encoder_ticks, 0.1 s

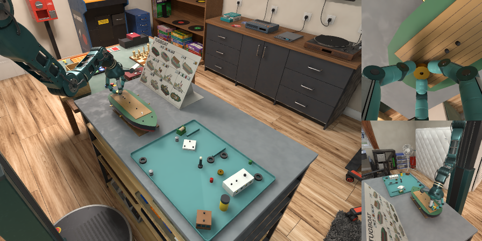R joints -34 22 78 -11 -62 -163, 498 255 937, -1 0 -100, -95 -31 1, 22, tips 0 -19 152, 17 10 152, -16 9 152. Torso joints 828. Base. Camera 36 -767 1586, 52 58 -63, 74 -67 0
1666,2296,2934,1921,1346,199,22,0,-19,152,17,10,152,-16,9,152,828,0,0,2048

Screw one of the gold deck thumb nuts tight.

1628,2328,2882,1733,1259,526,4,0,-8,146,2,1,144,-1,0,144,827,0,0,2048
